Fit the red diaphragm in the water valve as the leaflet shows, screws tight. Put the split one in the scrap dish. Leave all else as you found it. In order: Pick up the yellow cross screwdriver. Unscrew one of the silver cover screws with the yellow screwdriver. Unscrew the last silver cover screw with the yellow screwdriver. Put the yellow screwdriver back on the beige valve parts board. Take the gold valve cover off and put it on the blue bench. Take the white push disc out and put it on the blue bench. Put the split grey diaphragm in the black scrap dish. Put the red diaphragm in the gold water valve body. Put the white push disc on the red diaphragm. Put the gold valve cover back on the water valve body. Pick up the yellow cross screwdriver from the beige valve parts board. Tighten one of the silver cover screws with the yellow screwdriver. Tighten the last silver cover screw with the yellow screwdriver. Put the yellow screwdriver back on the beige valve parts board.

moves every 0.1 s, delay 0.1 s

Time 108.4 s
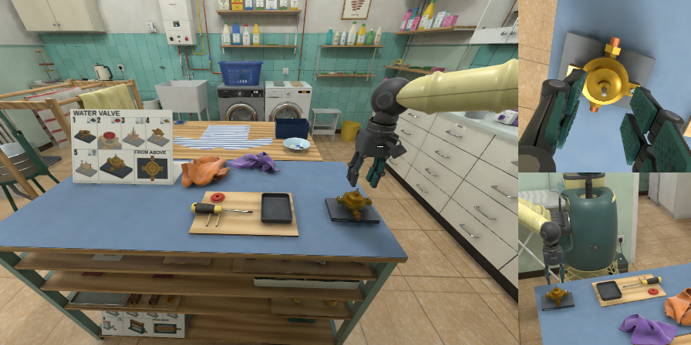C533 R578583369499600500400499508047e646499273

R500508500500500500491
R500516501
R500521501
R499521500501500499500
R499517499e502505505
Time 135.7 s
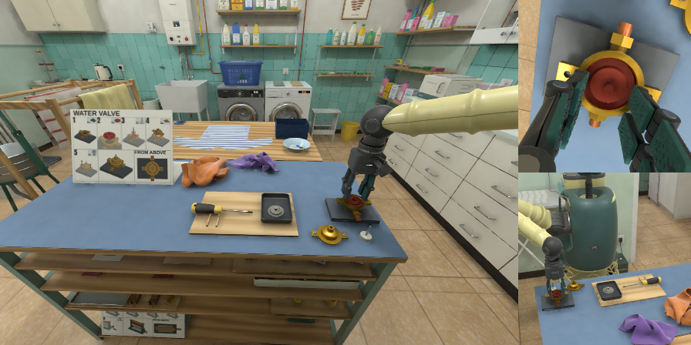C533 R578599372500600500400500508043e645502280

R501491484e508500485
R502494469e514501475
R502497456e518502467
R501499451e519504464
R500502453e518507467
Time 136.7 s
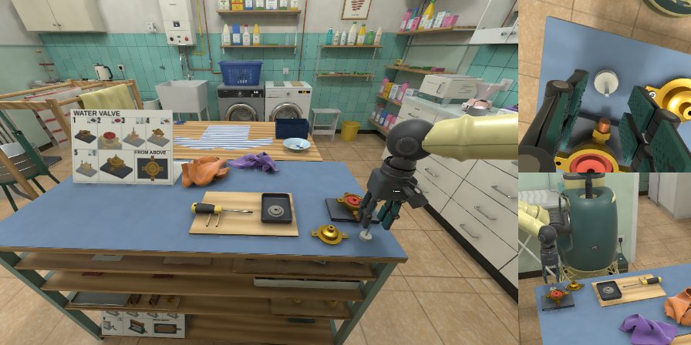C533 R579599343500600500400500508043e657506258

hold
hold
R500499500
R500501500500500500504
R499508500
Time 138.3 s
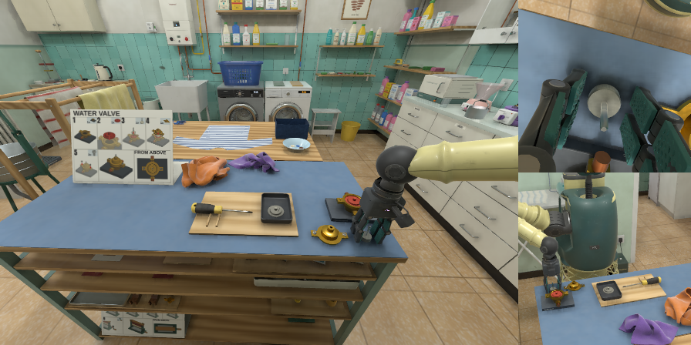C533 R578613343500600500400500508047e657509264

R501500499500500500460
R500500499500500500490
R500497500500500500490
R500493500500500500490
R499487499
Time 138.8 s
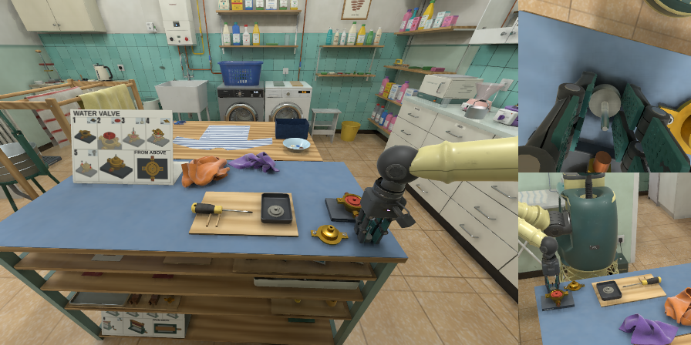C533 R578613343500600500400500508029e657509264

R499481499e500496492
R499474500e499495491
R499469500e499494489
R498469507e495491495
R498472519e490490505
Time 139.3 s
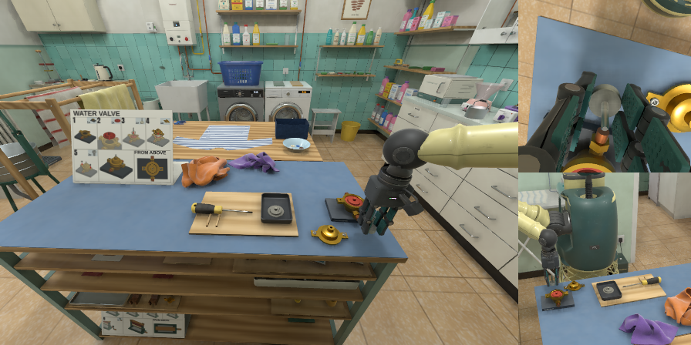C533 R578602342500600501400500508029e657506259

R499480533e485490518
R499491544e482492530
R499499547e482494534
R499502543e484497531
R500504530e489500522
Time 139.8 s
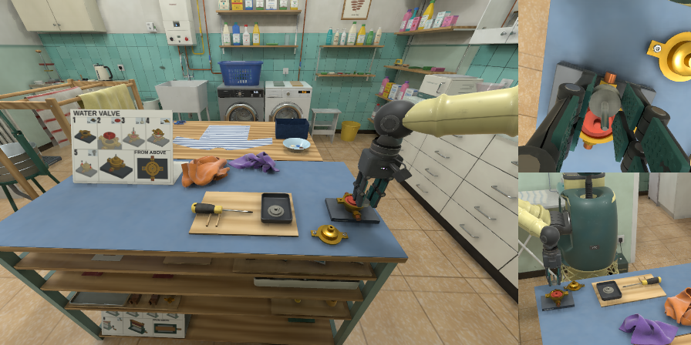C533 R578593360500600499400500508029e649501269

R499508515e495502513
R499509506e499503507
hold
hold
hold
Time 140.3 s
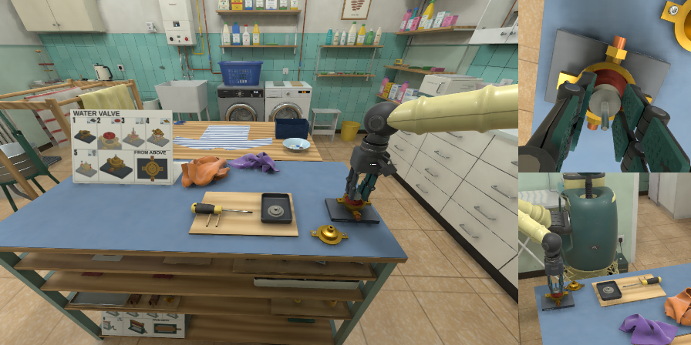C533 R578596369500600500400500508029e646502277

R500503499
R500505499
R499506500
R499505500
R499505500
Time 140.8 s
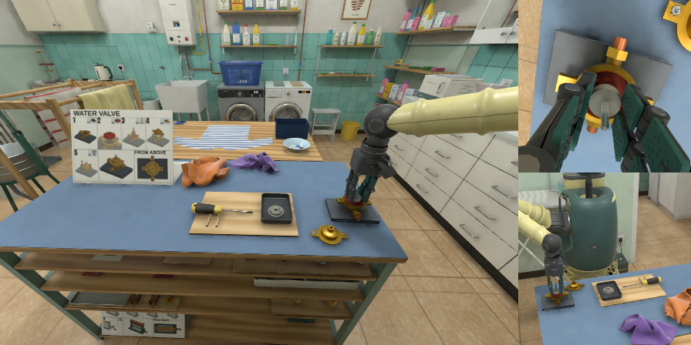C533 R578598369500600501400500508029e646502277

R499505500
hold
R499500500
hold
hold
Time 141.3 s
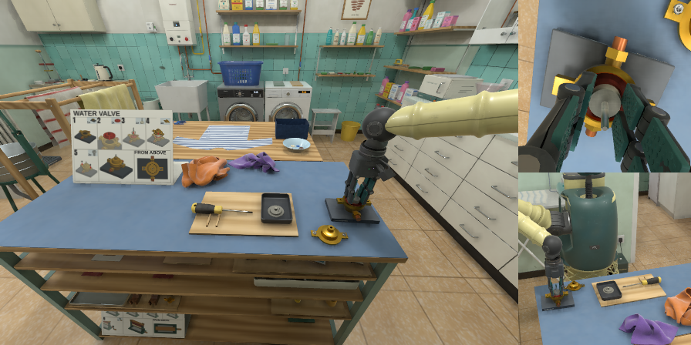C533 R578599369500600501400500508029e646503278

R500500500500500500518
hold
hold
hold
R499499500
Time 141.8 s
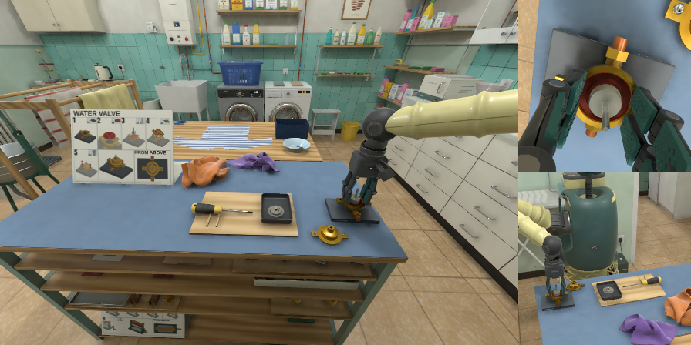C533 R578600369500600500400500508047e646503278

R499495500
R500491500
R499485500
R499481499e499497495
R500476499e500496493
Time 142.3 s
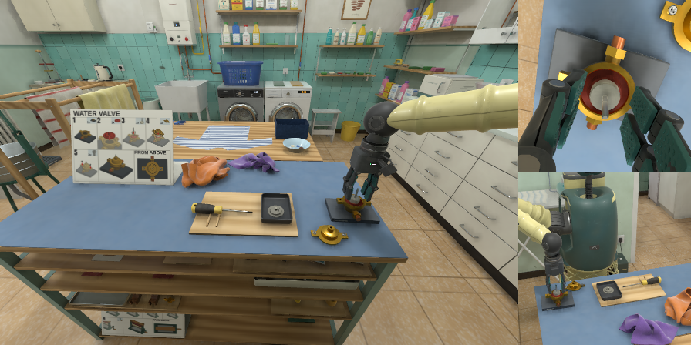C533 R577595369500600500400500508047e646501277

R499474498e499494492
R489479489e496491492
R476487478e494489491
R466493467e491487492
R460498461e489485493
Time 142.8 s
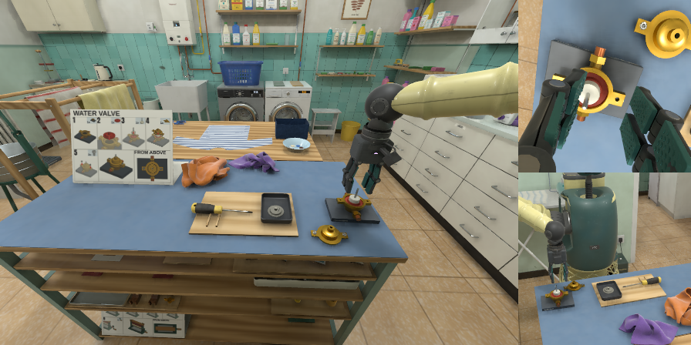C533 R571585362500600501400500508047e645497272

R459502461e487485495
R462505464499500500500e487487498
R472515473e489492505
R483525485e493498511
R492525494e497503511
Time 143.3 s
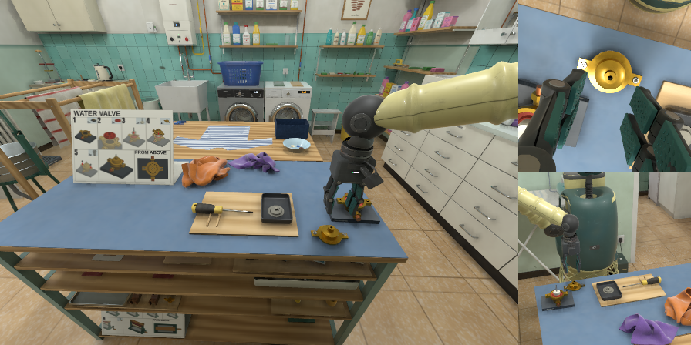C533 R553589345501600501400501508047e638490270

R498518498e499504508
R500508500e501503504
hold
hold
hold
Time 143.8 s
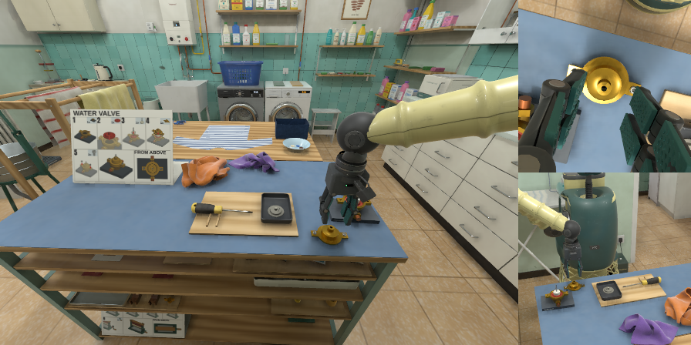C533 R552595344500600500400500508047e637491274

R500508499500500500491
R500517500
R500522500
R499521501e499505511
R500517500e500505510
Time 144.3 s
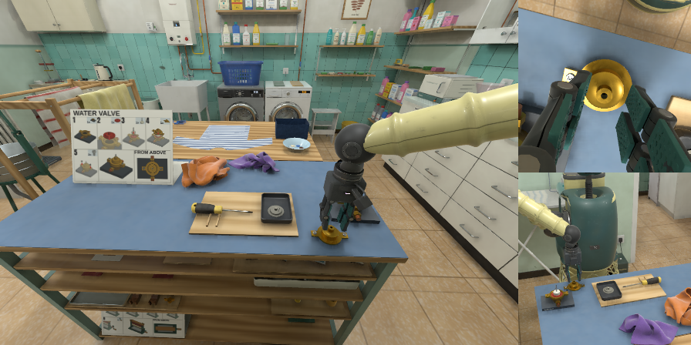C533 R552602344500600500400500508038e636492276

R500512500e500503506
R500506500
hold
hold
R500499500500500500462
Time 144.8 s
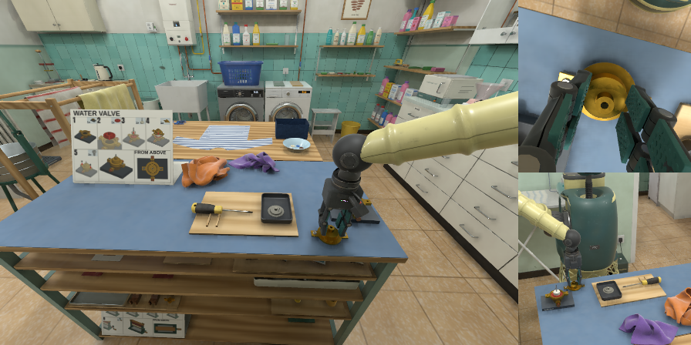C533 R552607344500600500400500508038e636493280

hold
hold
hold
R500499500
R500494500
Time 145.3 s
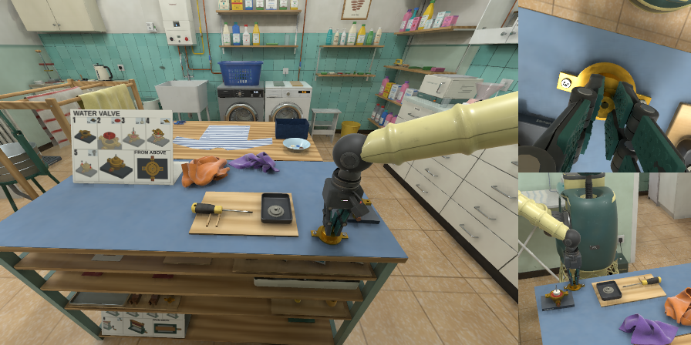C533 R552607344500600500400500508014e636493279

R500488500
R500481500
R500475501e503496489
R499469501e503496487
R499464500e502494484
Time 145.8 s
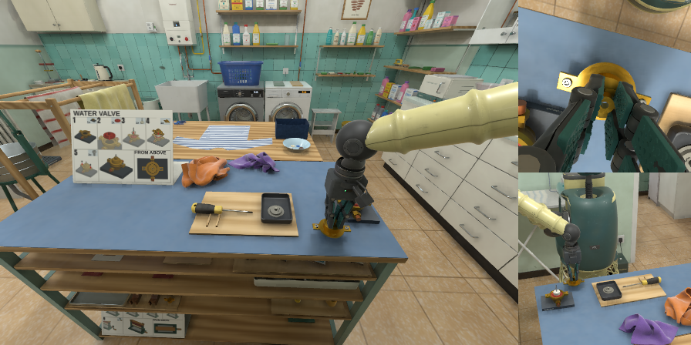C533 R552598345500600500400500509014e637492276

R499460499e501493483
R502460500e502494484
R512469512e505500489
R524479525e509507496
R536491535e512513503
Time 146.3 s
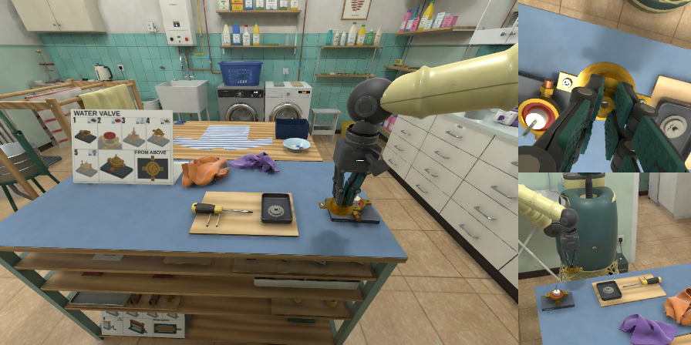C533 R556579348500600500400500508013e639489268

R541498540e512514507
R538500537e509513508
R531500531501500499500e506510507
R522500522
R514501515
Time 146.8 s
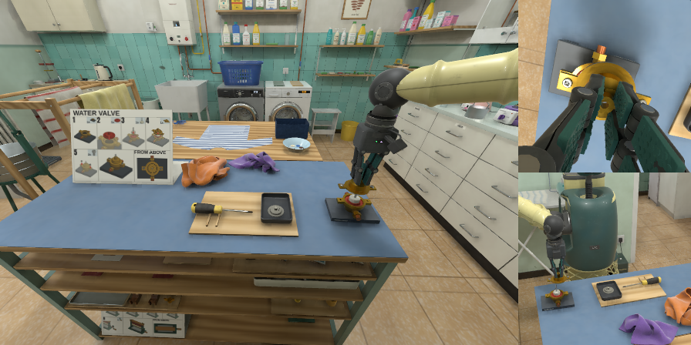C533 R574578366500600500400500509013e644496270

R507501507
hold
hold
R499499500
hold
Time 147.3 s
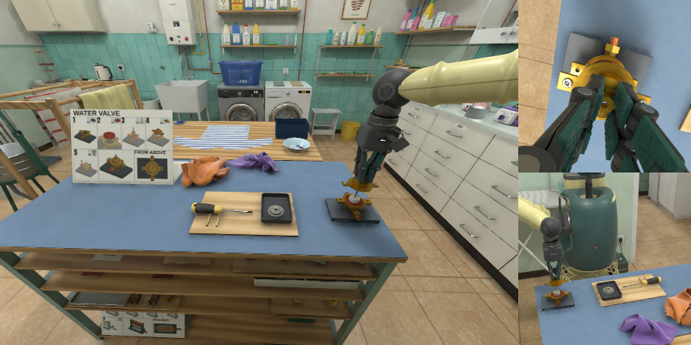C533 R577578369500600500400500508013e645497271

hold
R499500500
R499502500
R500504500
R500505500
R500505500
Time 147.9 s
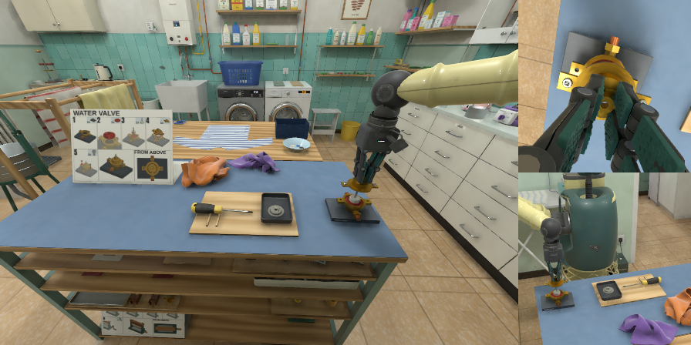C533 R577579369500600500400500508013e645498272

R500505500
R500505500
R500505500
R499505500
R499505500
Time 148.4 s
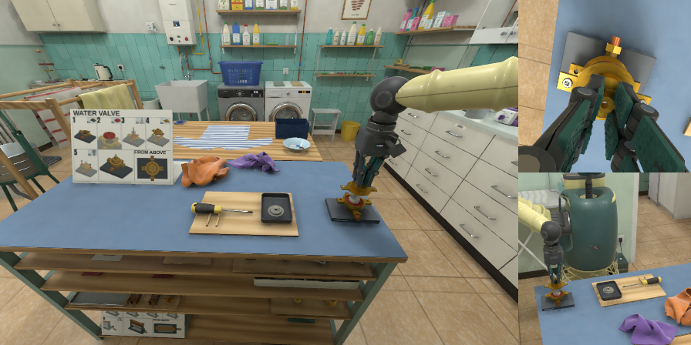C533 R578583369500600500400500508013e645498273

R500505500
R500505500e503504502
R499504500
R499504500
R500504499
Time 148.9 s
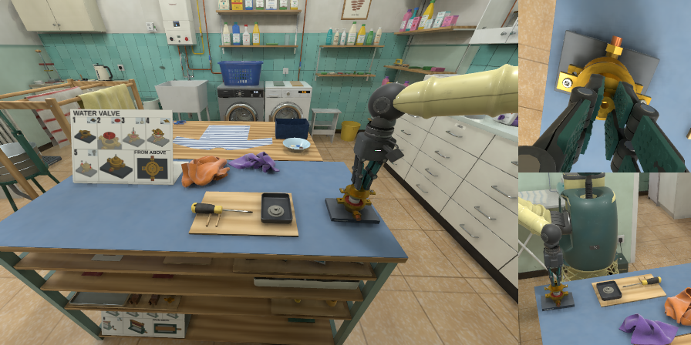C533 R578586369500600500400500508013e645499274

R500505499
R500505500
R499505501
R499505500
R499505499
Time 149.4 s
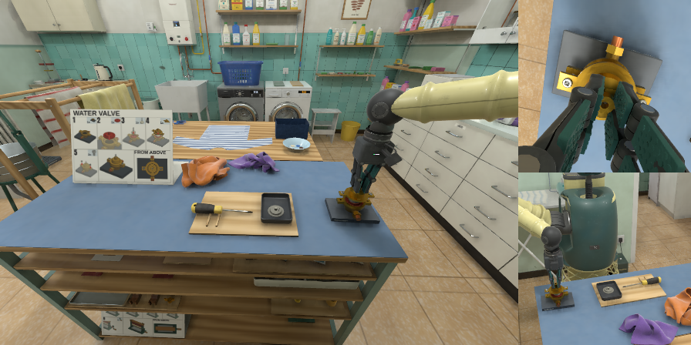C533 R578589369500600500400500508013e645500275

R500505500
R500505500
R500505500
R500505500
R500504500
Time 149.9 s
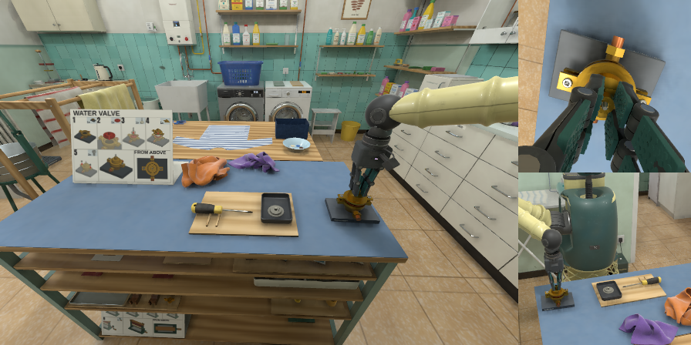C533 R578592369500600500400500508013e645500275

R500504500
R499503500e503504501
hold
hold
hold
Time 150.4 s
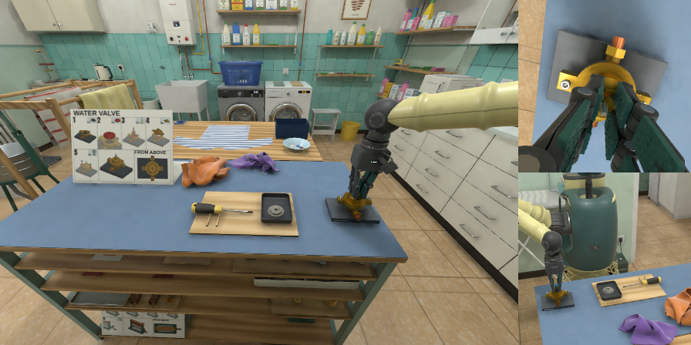C533 R578594369500600500400500509014e646502276

hold
R500500500500500500534
hold
hold
hold
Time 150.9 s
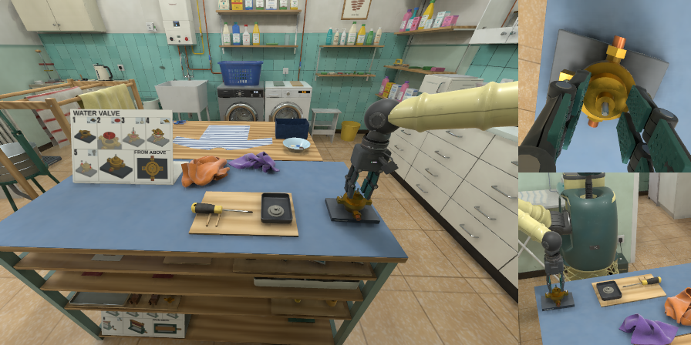C533 R578594369500600500400500509048e646502276

R499497499
R499493499
R500487500
R500481500
R495478500500498499500
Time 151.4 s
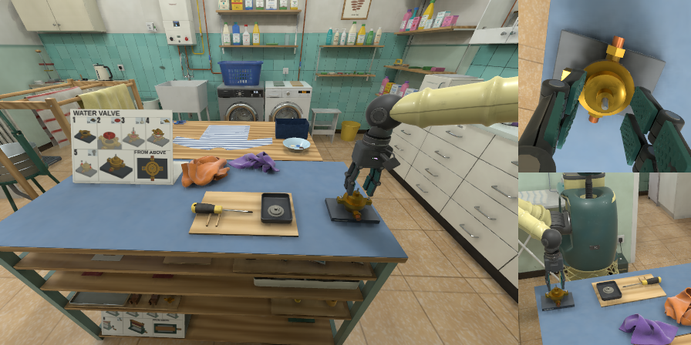C533 R578590369500600500400500508048e646501275

R484478501500495497500e487488504
R470482501499490494500e476483515
R455491501498484491500e462478527
R445498501497481489500e451477534
R441501501496480489500e445479537
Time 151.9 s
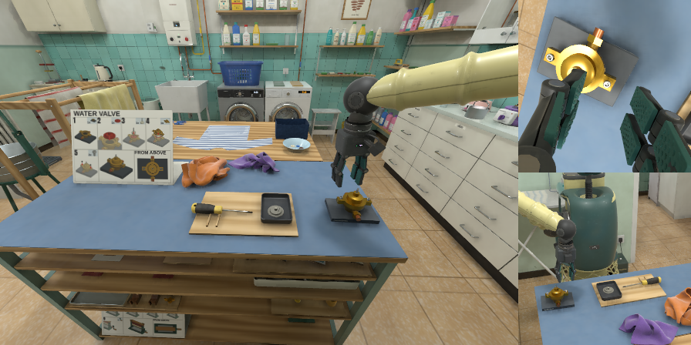C533 R563582369510599500401510490048e636493280

R441500501496479489500e444482536
R442500500495479489500e443486535
R442500500494480489500e441490533
R443501500493481490500e440493531
R443501500493481490500e439497529
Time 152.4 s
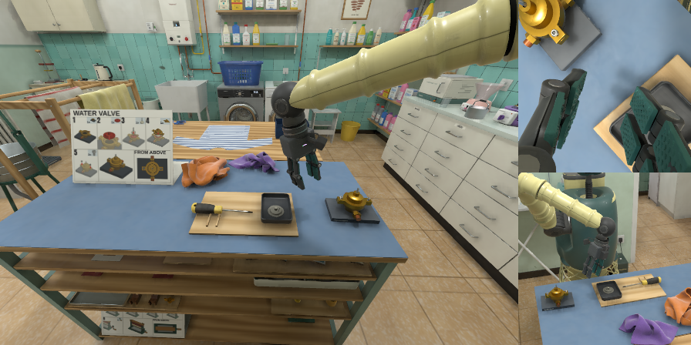C533 R532582370532595498416527453048e605484299

R443501500492481489500e438500528
R443502500491481489500e437504527
R443504500490481490500e437508526
R444505500489482490500e437512524
R445505500489483490500e437516522
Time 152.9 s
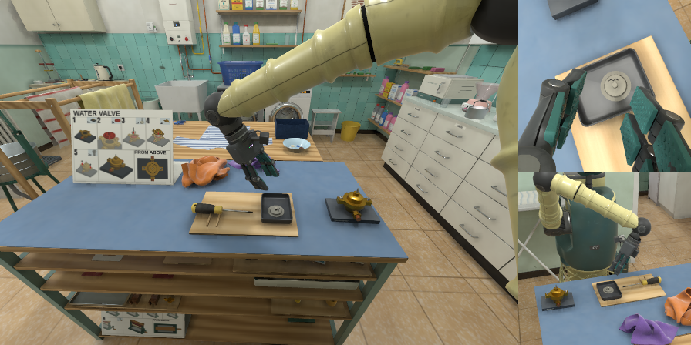C533 R501584370550586497444530422048e571485315

R444506500488483489500e436519520
R444507499487484489500e435523517
R444508499487484490500e436526515
R445509500487485490500e437529512
R449509501487487491500e441530509
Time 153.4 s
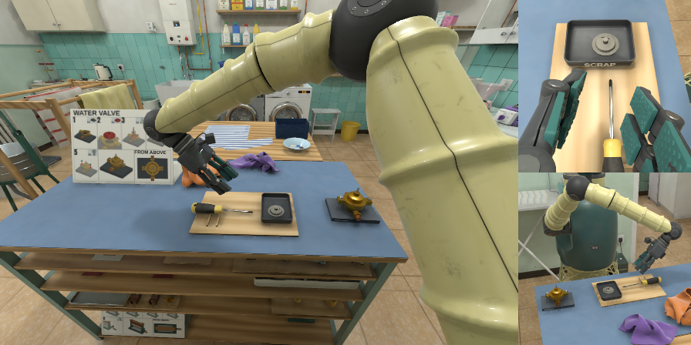C533 R471587370567574496476517404048e537496325

R456509501488489492500e449529506
R466507501491491494500e464526507
R477504500494494496500e479522508
R487502500497496497500e489515506
Re496506502
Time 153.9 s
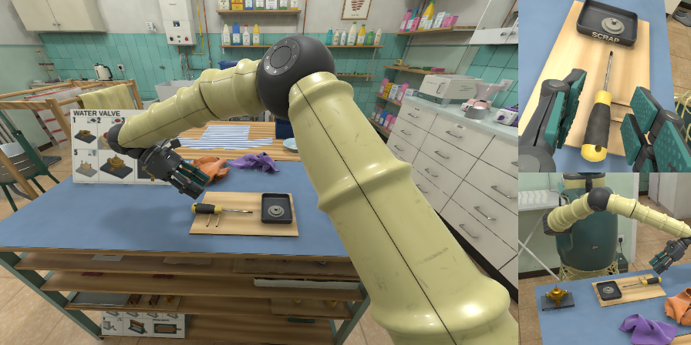C533 R452591370576565495493500400048e513511330

hold
hold
hold
hold
R502508498
R504517495
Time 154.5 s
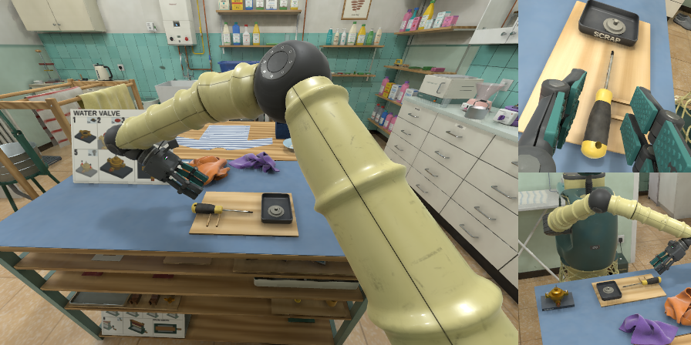C533 R452591370577564496494501400048e512512330

R506526494
R507530495e504511508
R508530496
R507526499
R503518499
